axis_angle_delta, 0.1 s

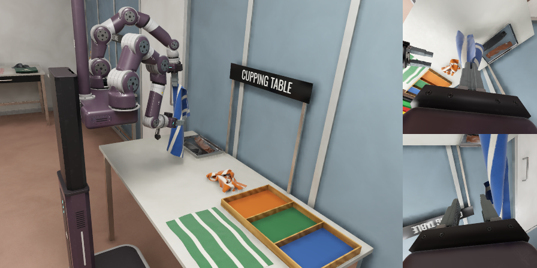R 407 -33 344, 88 40 -24, -41 91 0, 47. L 474 138 510, 11 -1 -99, 77 63 8, 3. Base. Camera -340 -1425 885, 51 78 -36, 85 -52 6

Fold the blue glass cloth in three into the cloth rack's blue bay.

right position: 0.3 0.9 0.0; rotation: 0.41 -0.61 0.68 1.4
left position: 0.1 -0.1 0.0; rotation: 0.11 0.03 -0.99 4.5; gripper: 0.3
